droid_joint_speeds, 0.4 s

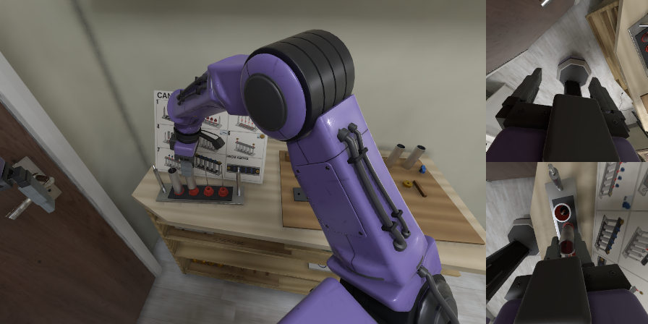R joints 144 -7 3 86 31 -61 -38, 582 -154 979, 10 14 -98, 80 -60 0, 29. L joints 158 14 23 90 5 -90 49, 512 186 1106, 0 0 -100, 0 -100 0, 94. Torso joints 705. Base. Head -34 43. Camera 119 -46 1426, 60 -41 -69, -56 -83 0

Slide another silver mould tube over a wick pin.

[-0.01, 0.00, 0.00, 0.00, 0.00, 0.02, -0.01, 0.99, 0.00, 0.00, 0.00, 0.00, 0.00, 0.00, 0.00, 0.00, 0.000, 0.000, 0.000, 0.000, 0.00, 0.00]
